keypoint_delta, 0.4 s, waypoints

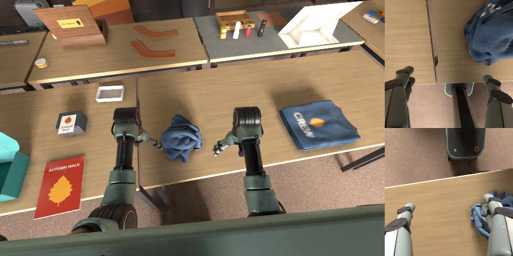R 169 696 330, 0 100 0, -100 0 -9, 126, tips 0 -75 146, 12 74 147, -12 74 147. L -214 718 346, 0 100 0, 100 0 9, 126, tips 0 75 145, 12 -74 147, -12 -74 147. Base. Head -5 58. Camera 1663, 0 84 53, 100 0 0

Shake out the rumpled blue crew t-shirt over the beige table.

R500500499500499500500500500 L500500499500499501500500501 B546428544
